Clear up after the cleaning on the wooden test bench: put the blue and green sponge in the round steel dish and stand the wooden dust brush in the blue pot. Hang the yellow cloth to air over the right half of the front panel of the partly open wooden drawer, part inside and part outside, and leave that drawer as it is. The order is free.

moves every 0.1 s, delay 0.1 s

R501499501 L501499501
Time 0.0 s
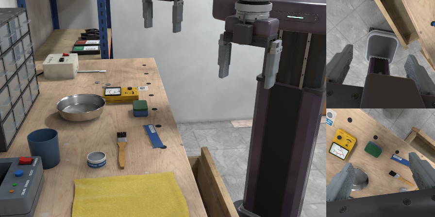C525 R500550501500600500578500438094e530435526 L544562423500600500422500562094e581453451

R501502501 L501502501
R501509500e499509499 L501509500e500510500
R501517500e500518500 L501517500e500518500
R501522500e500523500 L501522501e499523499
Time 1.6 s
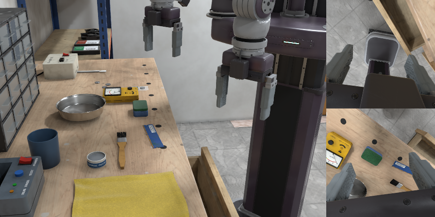C525 R500568501500600500578500437094e529453526 L544580423500600500422500562094e581470451

R496507500500512500496
R493512499500521500500
R492516498500529501497
R491517498500536501500
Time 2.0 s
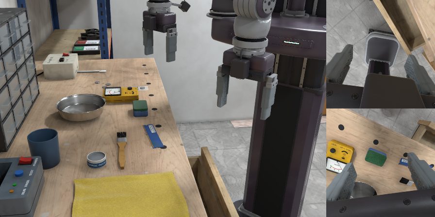C525 R497572501501600501561500421087e526455524 L545580423500600500422500562094e581470451

R491517498499540501500
R492516498499542500500
R493515498500542500495
R493515499500541500500
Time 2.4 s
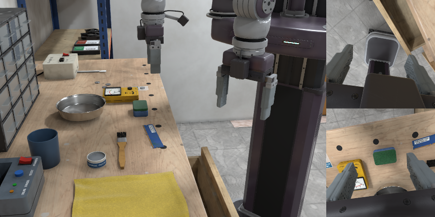C525 R493580500501600500504500400082e520460520 L544580423500600500422500562094e581470451

R493514499500541501500
R493514499500541501500
R493514499500541501495
R491514499499542501500
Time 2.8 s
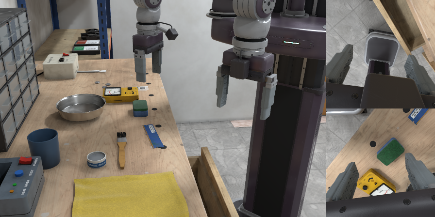C525 R490587499501600500445501417077e514466517 L544580423500600500422500562094e581470451

R491514499499540501497
R491514498500537500500
R492514497500532500500
R493513497500525501500
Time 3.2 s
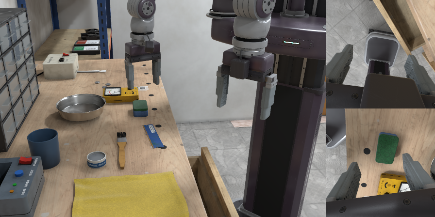C525 R485594498501600500406501466074e508473514 L544580423500600500422500562094e581470451

R494510498500519501500
R496506499499512501500
R498503500499506501503
R500501501500502500500
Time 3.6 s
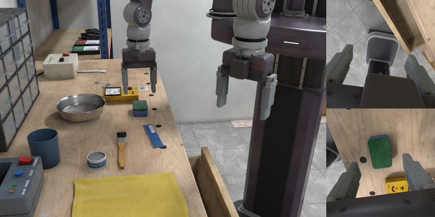C525 R482598497500600499401500487077e505476513 L544580423500600500422500562094e581470451

R501499501500500500494
R501499500
hold
hold
hold
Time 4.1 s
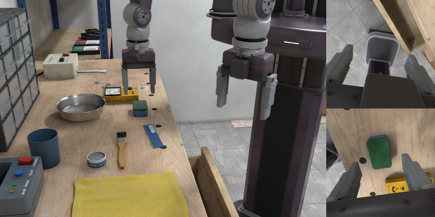C525 R482598497500600499401500487071e505476513 L544580423500600500422500562094e581470451

hold
hold
R502498501
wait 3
R502504500500501500500
R503510500500502500500
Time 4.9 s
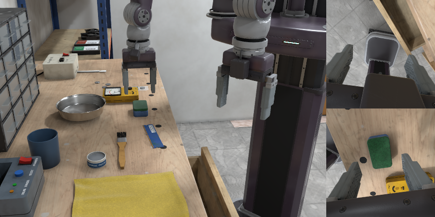C525 R483598497500600499401500487071e505477513 L544580423500600500422500562094e581470451

R502518499500503500500
R502525499500504500500
R501525498500503501500
R501521498500502501500
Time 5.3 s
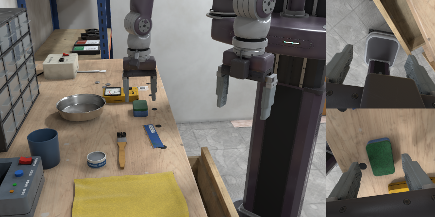C525 R483607497501600500400501492071e501485509 L544580423500600500422500562094e581470451

R502515500
R502509501
R501503501
hold
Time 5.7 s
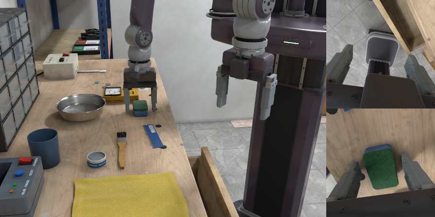C525 R483613496500600500400500493071e500489508 L544580423500600500422500562094e581470451

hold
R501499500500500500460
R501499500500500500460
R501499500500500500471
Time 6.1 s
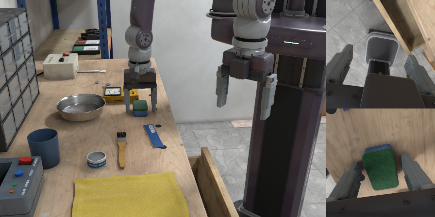C525 R483613496500600500400500493057e500489508 L544580423500600500422500562094e581470451

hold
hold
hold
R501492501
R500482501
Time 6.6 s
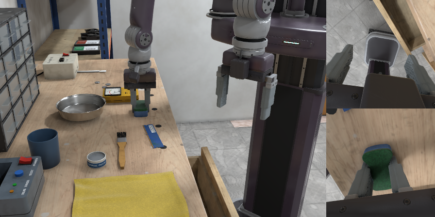C525 R483612496500600500400500493030e500488508 L544580423500600500422500562094e581470451

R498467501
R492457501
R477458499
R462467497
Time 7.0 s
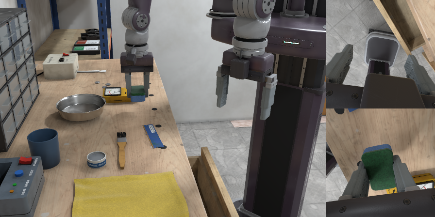C525 R480599497500600500400500493042e504479512 L545580423500600500422500562094e581470451

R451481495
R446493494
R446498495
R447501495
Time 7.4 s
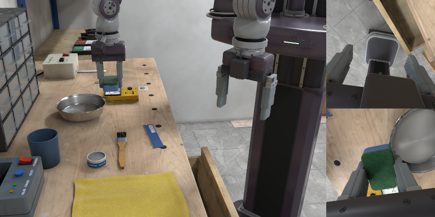C525 R458592494501600500400501493045e498479515 L544580423500600500422500562094e581470451

R454513496
R462526497
R477534498
R491534499 L501499500
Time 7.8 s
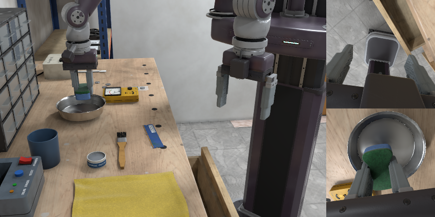C525 R439600493501600500400502493030e488494515 L544580423500600500422500562094e581470451

R499525499
R501516499
R501507499
R501501499499500501521
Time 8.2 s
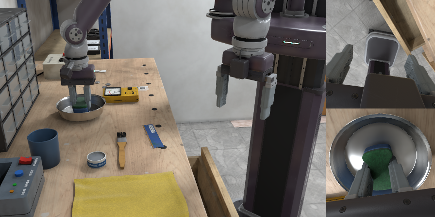C525 R438610492501600500400501493030e485505514 L544580423500600500422500562094e581470451

hold
hold
R502499501
hold
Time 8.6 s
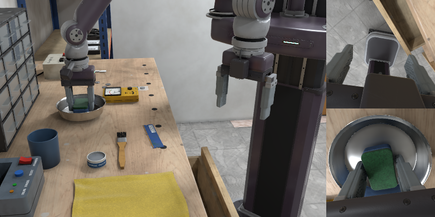C525 R438610492500600499400500493051e485505514 L544580423500600500422500562094e581470451

hold
hold
R501491500
R501482499
R503468496
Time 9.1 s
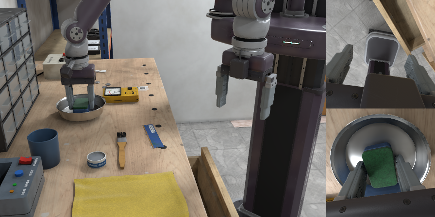C525 R438606492500600499400500493051e485502514 L544580423500600500422500562094e581470451

R507459491500500500497
R515465478499500500507
R523478464499499500500
R527491457499499500500
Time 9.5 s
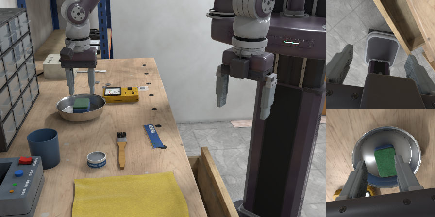C525 R442594485499600498400499492048e489493512 L544580423500600500422500562094e581470451

R529499454498499500496
R529504454
R530505455498499499500
R531507453497499499500
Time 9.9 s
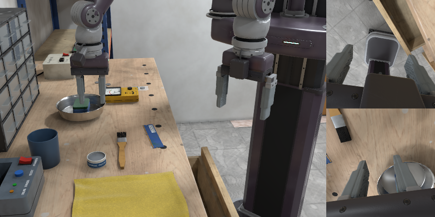C525 R454594465499600497400499491044e496492502 L544580423500600500422500562094e581470451

R531509452497499500500
R530511453497499500500
R528511455497499499500
R524510460
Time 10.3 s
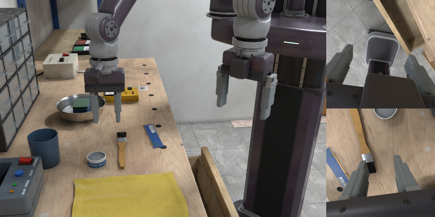C525 R466598444500600493401499490044e503498491 L544580423500600500422500562094e581470451

R520509467
R515506478
R510503487
R504501494498500500500
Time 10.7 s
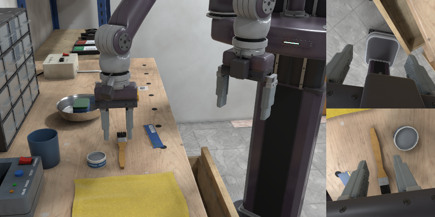C525 R474602432500600493401500489044e508506484 L544580423500600500422500562094e581470451

R501500499
hold
hold
hold
hold
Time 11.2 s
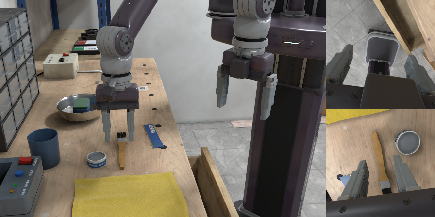C525 R474602431500600491401500489044e508507483 L544580423500600500422500562094e581470451

hold
R500499502
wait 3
R502505501
R503512501
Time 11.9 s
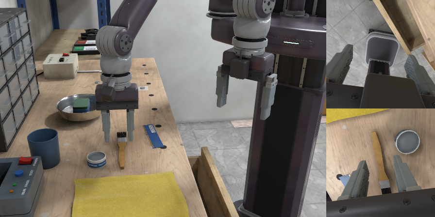C525 R474602431500600491401499489044e508507483 L544580423500600500422500562094e581470451

R503521501500500499500
R503525501
R503521501
R502513501
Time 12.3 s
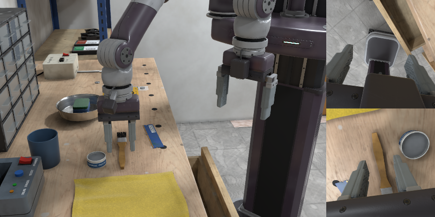C525 R475612431502600492401501489044e508515482 L544580423500600500422500562094e581470451

hold
R502500501
hold
R501499501500500500460
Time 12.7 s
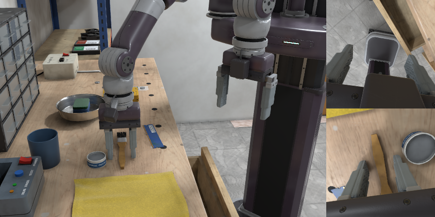C525 R475614431501600491401501489044e508516482 L544580423500600500422500562094e581470451

R500499501500500500460
R501499501500500500463
R501499501
hold
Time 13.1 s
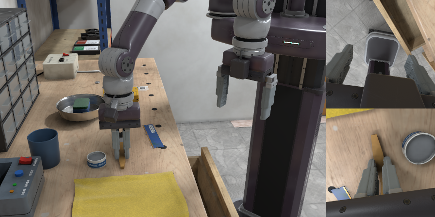C525 R475614431502600491401501489013e508517482 L544580423500600500422500562094e581470451

hold
R501499501
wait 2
R502492501
R501483501499501501500
R498473500494505506500
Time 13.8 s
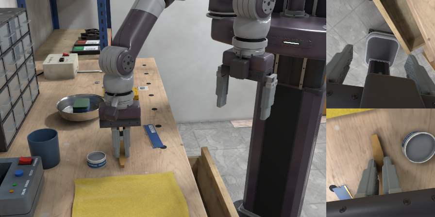C525 R476612431501600491401500490013e508515482 L544580423500600500422500562094e581470451

R494465499488510510500
R491461497483514512500
R488463495480516513500
R487466494478517512500
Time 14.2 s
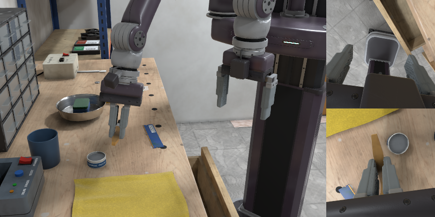C525 R472598430483595472401485508013e511497486 L545580423500600500422500562094e581470451

R486469494476516510500
R486474495478512507500e506493516 Le499500499
R487478496480509506500e505500514 Le499499499
R488480497481508506500
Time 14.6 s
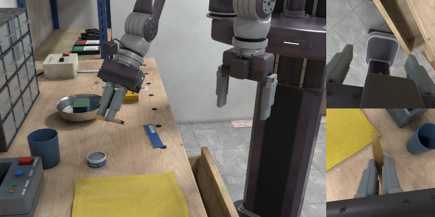C525 R466586427463578449409479535013e515488493 L544580423500600500422500562094e581470451

R485477496477509507500
R480473496474511509500
R477473497474512511500
R474473497475513513500
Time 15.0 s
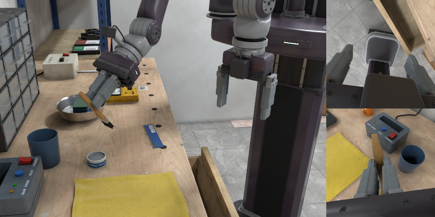C525 R458575425447551433417485554013e515489496 L544580423500600500422500562094e581470451

R471475498476515515500
R469478499478518515500
R467482500480520515500
R466486502483521514500
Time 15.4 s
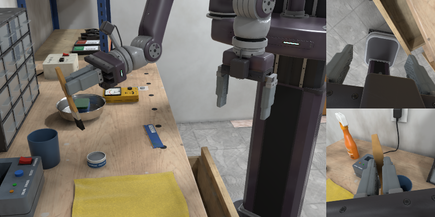C525 R445565424424515436435492576013e514498494 L544580423500600500422500562094e581470451

R470491502487518511500
R476495502490514508500
R483498503494509505500
R489499502497505502500
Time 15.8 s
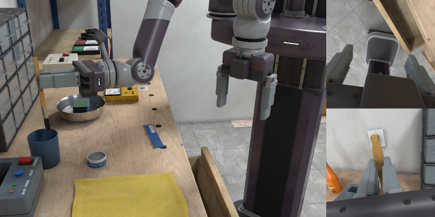C525 R433562425411492455455499589013e512513488 L544580423500600500422500562094e581470451

R495499501
hold
hold
hold
R500507502
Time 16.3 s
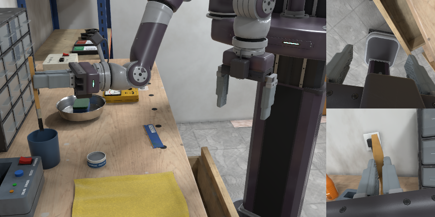C525 R430562425410491458458500591013e511517487 L544580423500600500422500562094e581470451

R500516503
R500527502
R501536502
R502537502
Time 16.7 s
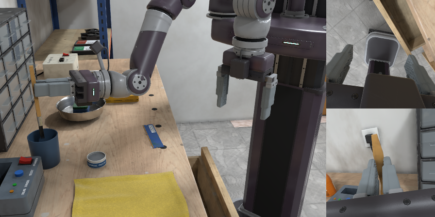C525 R430569426410491458458500591013e510523487 L544580423500600500422500562094e581470451

R502532501
R502523501
R502513501
R502505501
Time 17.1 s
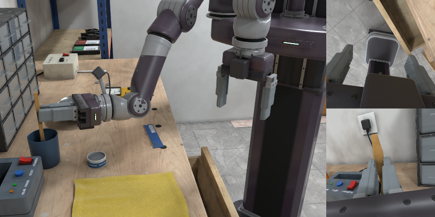C525 R430583426410491458458500591013e511537488 L544580423500600500422500562094e581470451

hold
hold
R501502501501500499515 L496502497499499500497
R502502501500500499530 L490505493497498500489
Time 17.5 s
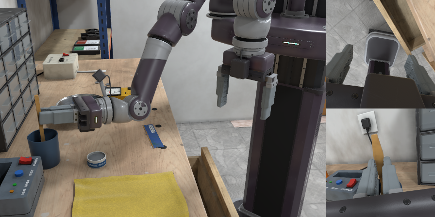C525 R430584426410490458458500591013e511539488 L544580423500600500422500562094e581470451

L481507486494496499500
R502501501 L473510479491494499490
R507499503 L467513472486491500500
R514495507 L465515469482489502491
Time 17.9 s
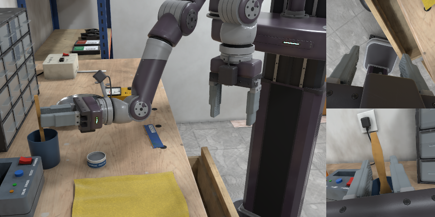C525 R430585426410491458458501591043e511539488 L536583417502600492418506557073e575476450

R525489518500501500500 L464516467480488505500
R529482529500503500500 L464517467478487508494
R514476537500506500500 L464517468478488511500
R492474543500510501500 L466517471479490513496
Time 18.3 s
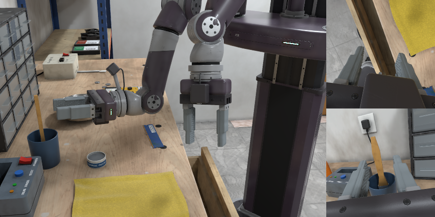C525 R440581433409492459459501591043e514528488 L521591402501594466409515538058e565491450

R480474546500511501500 L467519475482491514500
R478475546500511501500 L470519478485493513500
R480478541500510501500 L476517482489496510500
R484481534499508500500 L482515486492498508500
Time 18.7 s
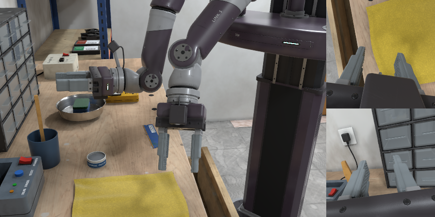C525 R434571452404492472472500596043e511515494 L506599391492582443402505521054e559510451

R490486524499506500500 L488511490495499505500
R494491515500504501500 L493507494498500502503
R497494508 L497503497
L500501499499501501496
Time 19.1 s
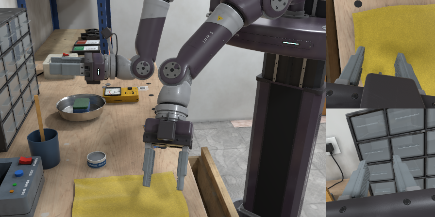C525 R428565463402491480480501598043e508510498 L500605387488577437402500519057e558522450

hold
L502499500500500501500
L502498500
hold
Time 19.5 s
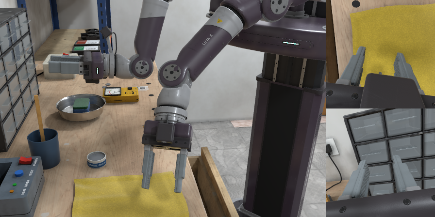C525 R428565464402491481481500598043e508509498 L500606386487577437402500519053e558523450

hold
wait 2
L502498501
R503498500 L503497501
L503498501
